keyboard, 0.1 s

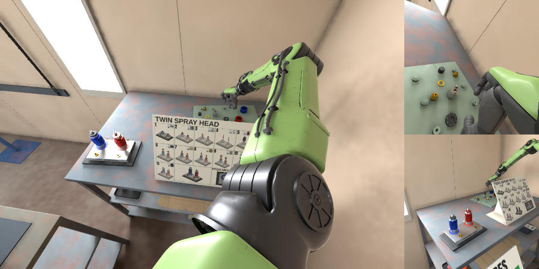R 145 564 683, 1 100 0, -54 0 84, 27, tips 16 18 107, 16 76 108, 6 44 74, -10 40 66. Base. Head -52 50. Camera 1522, 0 77 64, 100 0 0

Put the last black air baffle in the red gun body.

> f10 x1
